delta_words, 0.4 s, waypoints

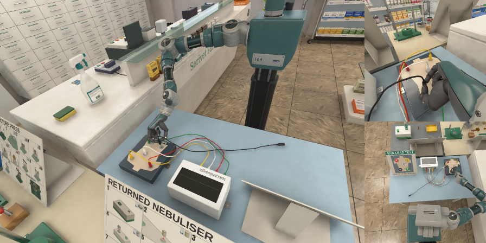R -179 599 549, 16 77 -62, -97 1 -23, 0, tips 18 37 106, 18 58 108, 6 45 63, -10 43 56, -22 42 51. Base. Camera 669, -8 66 75, 99 12 0

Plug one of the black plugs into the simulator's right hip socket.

R right 2 down 7t502518489i504483489m500500500r500500500l501499500 B500500500
